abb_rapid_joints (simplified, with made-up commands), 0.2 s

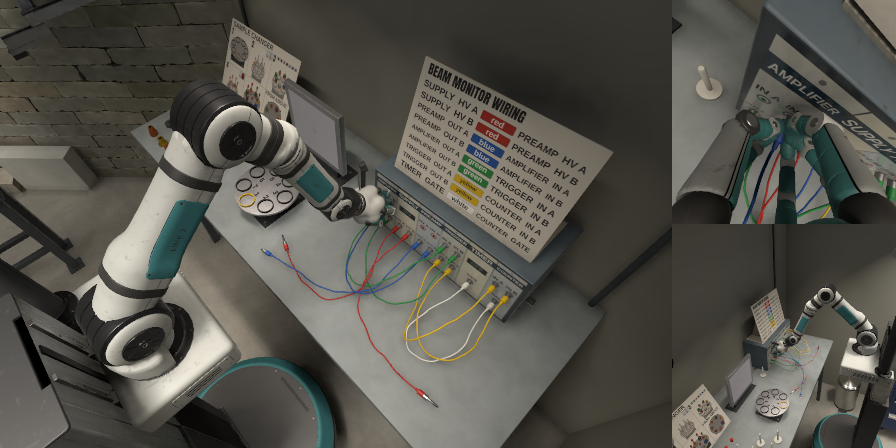R joints -3 43 115 5 -22 105, 695 20 152, 70 0 -71, -23 -95 -22, 7, tips 0 -11 144, 9 -4 143, 5 7 143, -5 15 145, -12 -8 145. Torso joints 844. Base. Camera 186 -435 1064, 34 46 -82, 74 -67 -7
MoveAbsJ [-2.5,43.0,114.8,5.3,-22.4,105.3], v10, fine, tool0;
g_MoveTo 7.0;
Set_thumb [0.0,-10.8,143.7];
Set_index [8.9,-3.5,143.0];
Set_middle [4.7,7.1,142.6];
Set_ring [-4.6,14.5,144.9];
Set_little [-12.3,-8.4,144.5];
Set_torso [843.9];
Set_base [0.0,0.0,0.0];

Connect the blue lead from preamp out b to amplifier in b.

MoveAbsJ [-2.5,43.3,113.8,5.3,-21.7,105.2], v30, fine, tool0;
g_MoveTo 0.0;
Set_thumb [0.0,-6.1,141.3];
Set_index [1.2,-0.6,138.6];
Set_middle [1.1,1.5,138.8];
Set_ring [-0.6,0.7,137.6];
Set_little [-2.4,-0.5,138.2];
